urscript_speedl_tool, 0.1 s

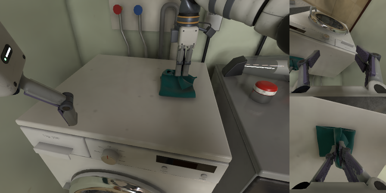R 129 238 485, 2 100 -2, -3 -2 -100, 6. L -162 157 150, -8 94 33, -97 0 -23, 99. Camera 1168, 0 59 81, 100 0 0

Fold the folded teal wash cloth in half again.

speedl(in_tool([0.000, 0.000, 0.000, 0.00, 0.00, 0.00]), a=5) # right
rq_move(242) # right
speedl(in_tool([0.000, 0.000, 0.000, 0.00, 0.00, 0.00]), a=5) # left
rq_move(45) # left
